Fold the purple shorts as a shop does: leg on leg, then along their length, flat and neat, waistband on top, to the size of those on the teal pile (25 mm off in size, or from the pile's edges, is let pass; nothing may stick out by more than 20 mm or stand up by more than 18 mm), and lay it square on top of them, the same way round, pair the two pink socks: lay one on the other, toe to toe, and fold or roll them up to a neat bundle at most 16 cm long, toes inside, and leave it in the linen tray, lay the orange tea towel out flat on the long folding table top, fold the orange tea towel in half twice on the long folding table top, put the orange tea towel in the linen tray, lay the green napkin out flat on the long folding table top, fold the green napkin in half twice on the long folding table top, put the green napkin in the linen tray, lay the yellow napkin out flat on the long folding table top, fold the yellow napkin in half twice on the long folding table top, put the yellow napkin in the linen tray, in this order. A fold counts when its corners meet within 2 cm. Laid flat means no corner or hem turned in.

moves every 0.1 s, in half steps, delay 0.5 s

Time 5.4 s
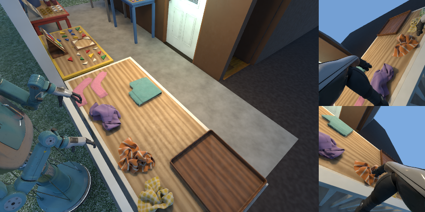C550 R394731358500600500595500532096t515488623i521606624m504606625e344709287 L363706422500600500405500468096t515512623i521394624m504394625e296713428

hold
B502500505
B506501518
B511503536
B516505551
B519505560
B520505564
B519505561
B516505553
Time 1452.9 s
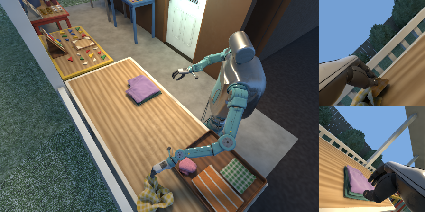C550 R544745534448585497415447494026t515526624i521567626m504567625e631736595 L497770332459588475575548546000t514459625i520449626m504450625e605722364

hold
hold
hold
L501486508498502503500
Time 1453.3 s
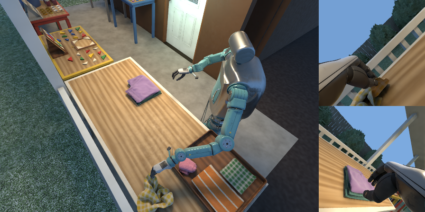C550 R544745534448585497415447494026t515526624i521567626m504567625e631736595 L497770332459588475575548546000t514459625i520449626m504450625e606730369

L504468515497504508500
L505450524494508511500
L504438531492510514500
L505436536492510517500
L505438539492510517500
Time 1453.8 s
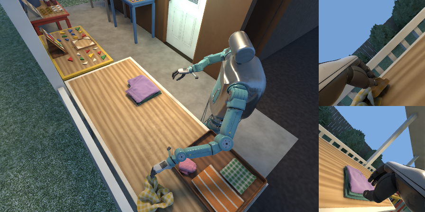C550 R544745534448585497415447494026t515526624i521567626m504567625e631736595 L497770332459588475575548546000t514459625i520449626m504450625e607730369

L501438541492510514500
L500438543492510514500
L501444546495510514500
L501446546495510514500
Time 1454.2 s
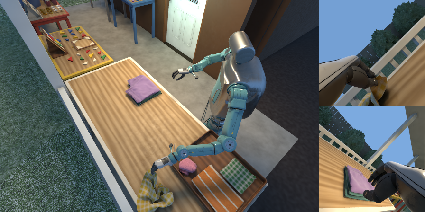C550 R544745534448585497415447494026t515526624i521567626m504567625e631736595 L498759337450582474573557539000t514459625i520449626m504451625e613731368

L500448550495510514500
L499448554495510514500
L496450555495510514500
L496452552496510512500
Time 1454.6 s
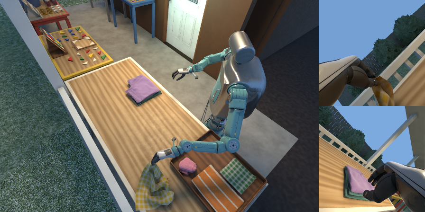C550 R544745534448585497415447494026t515526624i521567626m504567625e631736595 L498746346440575473569566531000t514459625i520449626m504451625e617732368

L496462545497510510500
L498474533498506509500
L500488517499504504500
hold
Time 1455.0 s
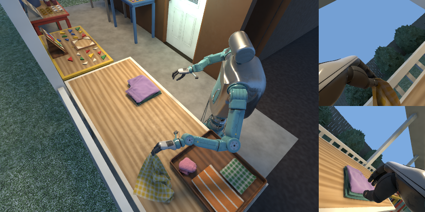C550 R544745534448585497415447494026t515526624i521567626m504567625e631736595 L498734357431568475564573523000t514459625i520449626m504451625e618734369

L500500500
hold
hold
hold
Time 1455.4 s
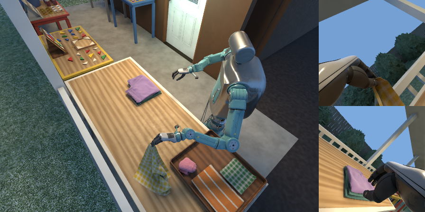C550 R544745534448585497415447494026t515526624i521567626m504567625e631736595 L497727365425562478560578519000t514459625i520450626m504451625e617736370

hold
hold
hold
hold
L498484513500502500500e494488491
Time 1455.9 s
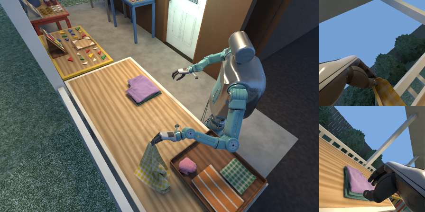C550 R544745534448585497415447494026t515526624i521567626m504567625e631736595 L497727365425562478560578518000t514459625i520450626m504451625e617735370

L497468528500504500500
L497450543500506500500
L500442553500508500500
L500436560500508500500
L499436562500508500500
L496436562500510500500e464464485
L497438563500510500500
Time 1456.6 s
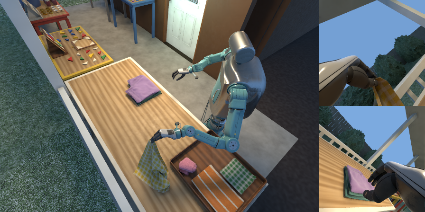C550 R544745534448585497415447494026t515526624i521567626m504567625e631736595 L497721370425563480560578517000t514459625i520450626m504451625e615732368

L498440566500510500500
L499440567500510500500
L499444567500510500500
L501448566499510502500
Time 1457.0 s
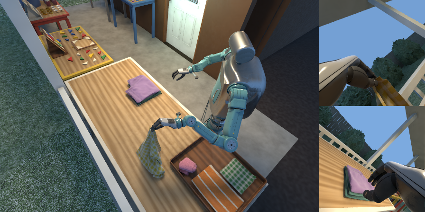C550 R544745534448585497415447494026t515526624i521567626m504567625e631736595 L496708383424563485561578513000t514459625i520450626m504451625e609726365

L501450568499510502500
L500452570502510501500
L500452573502512501500
L500452573500512500500
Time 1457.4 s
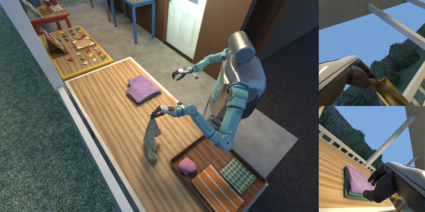C550 R544745534448585497415447494026t515526624i521567626m504567625e631736595 L496696397423563490562578509000t514459625i520450626m504451625e599720365

L501452576500512500500
L501452576500512500500
L501456576500512500500e442480547
L503460572500510500500
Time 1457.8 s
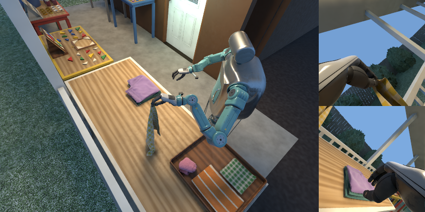C550 R544745534448585497415447494026t515526624i521567626m504567625e631736595 L496685412422562495562578504000t514459625i520450626m504451625e588717370

L502468557502508501500
L501476538502506501500
L501488518
hold
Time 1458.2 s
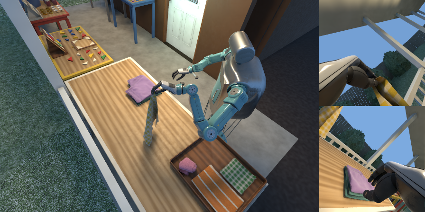C550 R544745534448585497415447494026t515526624i521567626m504567625e631736595 L496676428422562501562578499000t514459625i520450626m504451625e575714380

hold
hold
hold
hold
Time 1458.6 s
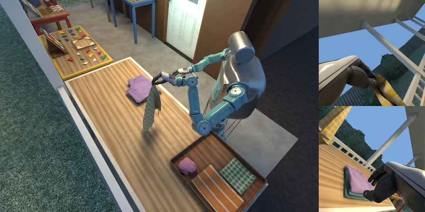C550 R544745534448585497415447494026t515526624i521567626m504567625e631736595 L497670437422562505562578497000t514459625i520450626m504451625e569712386

L500498520500502500500
L503494542500504500500
L506490565498508499500
L508490579498510499500
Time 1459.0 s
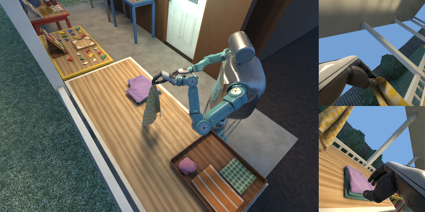C550 R544745534448585497415447494026t515526624i521567626m504567625e631736595 L497671437422562505562578497000t514459625i520450626m504451625e569712386

L509488587500510500500
L510488590500510500500e471486561
L507488590500510500500
L507488588502512501500
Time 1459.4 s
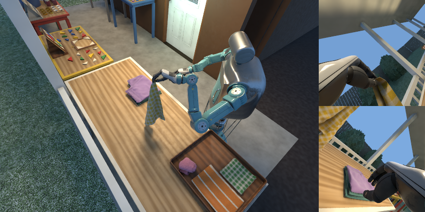C550 R544745534448585497415447494026t515526624i521567626m504567625e631736595 L497670445422562507562578495000t514459625i520450626m504451625e566711392

L504492571500510500500
L503494550500506500500
L502498524
hold
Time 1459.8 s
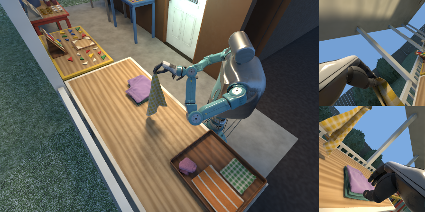C550 R544745534447585497415447494026t515526624i521567626m504567625e631736595 L499667464423563512562578490000t514459625i520450626m504451625e559709405

L500500500
hold
hold
hold
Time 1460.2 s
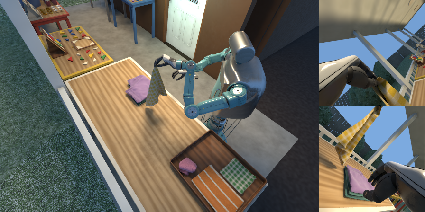C550 R544745534448585497415447494026t515526624i521567626m504567625e631736595 L500666475424563516561578487000t514459625i520450626m504451625e557707413

hold
hold
hold
hold
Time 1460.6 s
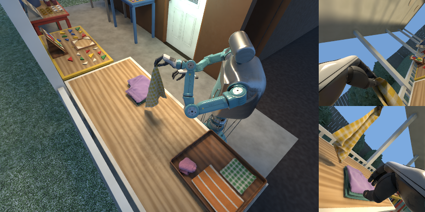C550 R544745534448585497415447494026t515526624i521567626m504567625e631736595 L500666475424563516561578487000t513459625i520450626m504451625e557707413

hold
hold
hold
hold
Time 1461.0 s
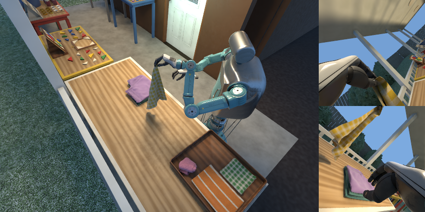C550 R544745534448585497415447494026t515526624i521567626m504567625e631736595 L500666475424563516561578487000t513459625i520450626m504451625e557707413

hold
hold
hold
hold
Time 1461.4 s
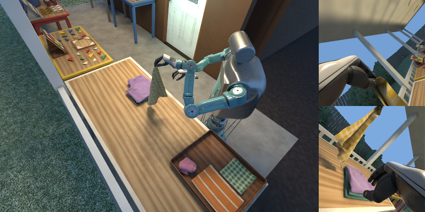C550 R544745534448585497415447494026t515526624i521567626m504567625e631736595 L500666475424563516561578487000t514459625i520450626m504451625e557707413

hold
hold
hold
hold
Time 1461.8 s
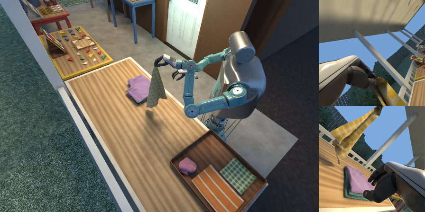C550 R544745534448585497415447494026t515526624i521567626m504567625e631736595 L500666475424563516561578487000t513459625i520450626m504451625e557707413

hold
hold
hold
hold
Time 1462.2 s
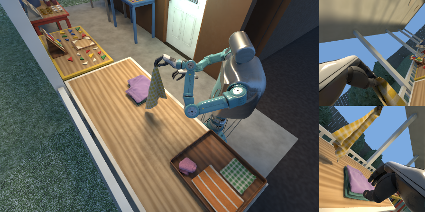C550 R544745534448585497415447494026t515526624i521567626m504567625e631736595 L500666475424563516561578487000t513459625i520450626m504451625e557707413

hold
hold
hold
hold
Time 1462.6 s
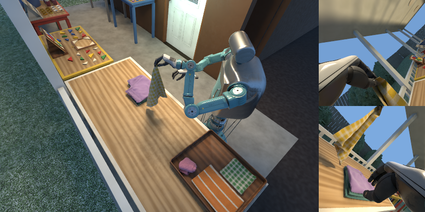C550 R544745534448585497415447494026t515526624i521567626m504567625e631736595 L500666475424563516561578487000t513459625i520450626m504451625e557707413

hold
hold
hold
hold
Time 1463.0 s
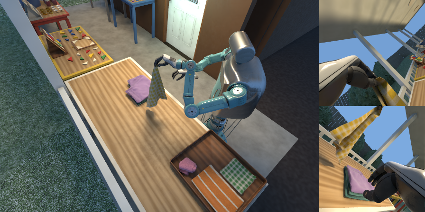C550 R544745534448585497415447494026t515526624i521567626m504567625e631736595 L500666475424563516561578487000t513459625i520450626m504451625e557707413

hold
hold
hold
B499498504
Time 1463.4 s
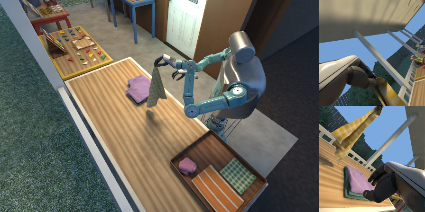C550 R544745534448585497415447494026t515526624i521567626m504567625e631736595 L500666475424563516561578487000t513459625i520450626m504451625e557707413

B498493513
B497487524
B496481535
B495475545
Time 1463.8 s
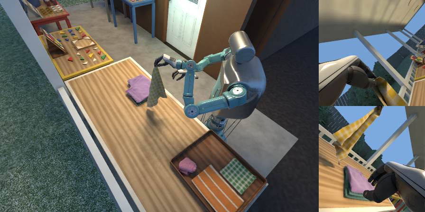C550 R544745534448585497415447494026t515526624i521567626m504567625e631736595 L500666475424563516561578487000t513459625i520450626m504451625e557707413

B494470554
B493466561
B493462567
B493459572
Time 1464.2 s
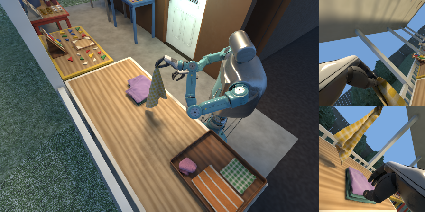C550 R543745531448585493416447488026t515526624i521567626m504567625e626736598 L503666470423563511562578491000t514459625i520450626m504451625e564707412

B493458576
B493457578
B493456579
B493457578
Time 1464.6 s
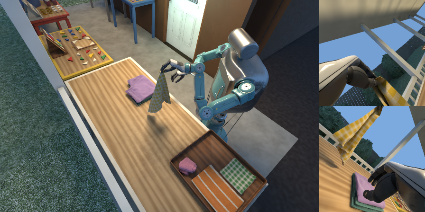C550 R541745524450585484419447473026t515526624i521567626m504567625e610736605 L513666456422562497562578503000t514459625i520450626m504451625e583707410

B493459575
B493461570
B493464564
B494468558
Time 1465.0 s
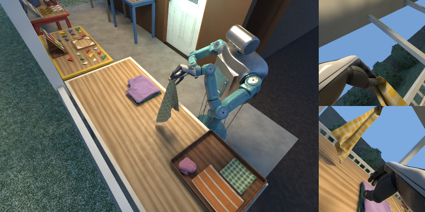C550 R541745514455585473428447455026t515526624i521567626m504567625e589736609 L529666441425562479560578517000t514459625i520449626m504451625e608707414

L500500500 B495473550
B496478541
B496483530
B497489520
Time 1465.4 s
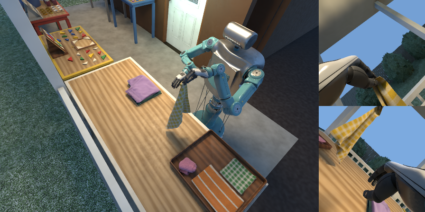C550 R542745505462585464439447441026t515526624i521567626m504567625e569736608 L546666432431562463555578530000t514459625i520449626m504451625e630707422

B499495509
hold
hold
hold
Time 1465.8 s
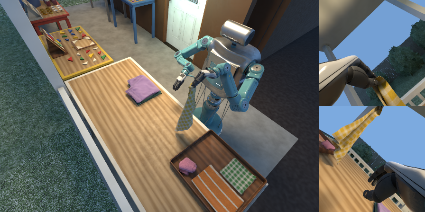C550 R544745500467585459447447433026t515526624i521567626m504567625e557736606 L557666428436562455551578537000t514459625i520449626m504451625e642707428

hold
hold
hold
hold
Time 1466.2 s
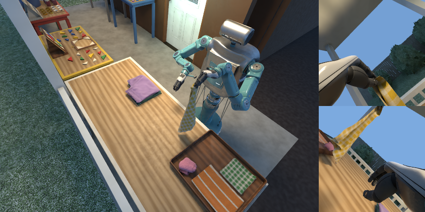C550 R544745499468585459448448432026t515526624i521567626m504567625e556736605 L559666427437563454550578537000t514459625i520449626m504451625e643707429

hold
hold
hold
hold
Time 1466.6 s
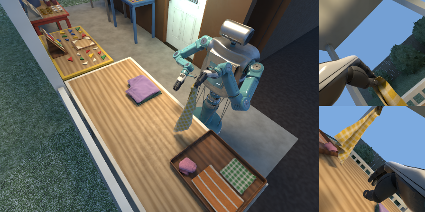C550 R544745499468585459448447433026t515526624i521567626m504567625e556736605 L559666428437563454550578537000t514459625i520449626m504451625e643707429

hold
hold
hold
hold
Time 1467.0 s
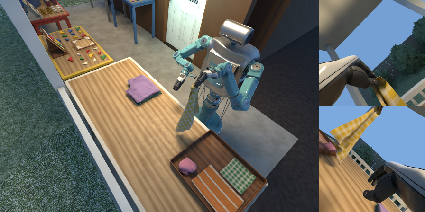C550 R544745499468585459448447432026t515526624i521567626m504567625e556736605 L559666428437562454550578537000t514459625i520449626m504451625e643707429

hold
hold
hold
hold
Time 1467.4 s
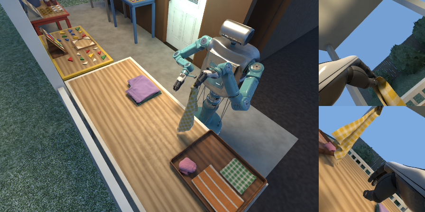C550 R544745499468585459448447432026t515526624i521567626m504567625e556736605 L559666428437563454550578537000t514459625i520449626m504451625e643707429

hold
hold
hold
hold
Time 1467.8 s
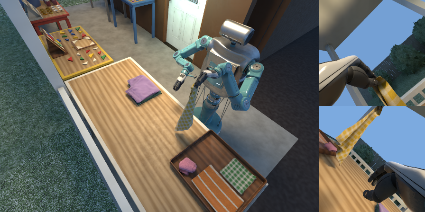C550 R544745499468585459448447433026t515526624i521567626m504567625e556736605 L559666428437562454550578537000t514459625i520449626m504451625e643707429

hold
hold
hold
hold
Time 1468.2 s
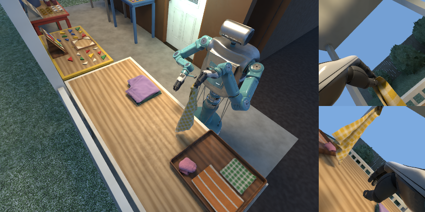C550 R544745499468585459448447432026t515526624i521567626m504567625e556736605 L559666428437563454550578537000t514459625i520449626m504451625e643707429

hold
hold
hold
hold
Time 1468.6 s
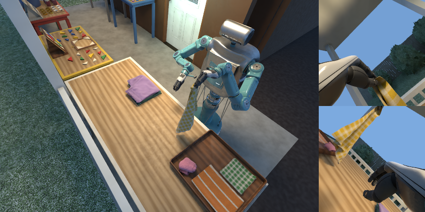C550 R544745499468585459448447433026t515526624i521567626m504567625e556736605 L559666428437563454550578537000t514459625i520449626m504451625e643707429

hold
hold
hold
hold
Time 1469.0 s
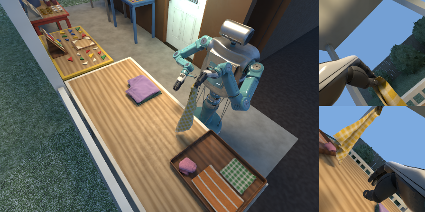C550 R544745499468585459448447433026t515526624i521567626m504567625e556736605 L559666428437562454550578537000t514459625i520449626m504451625e643707429

hold
hold
hold
hold
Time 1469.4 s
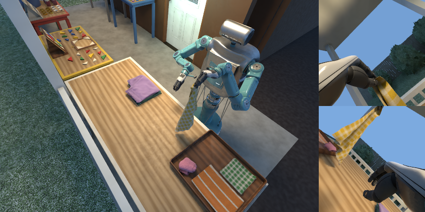C550 R544745499468585459448447432026t515526624i521567626m504567625e556736605 L559666428437562454550578537000t514459625i520449626m504451625e643707429

hold
hold
hold
hold
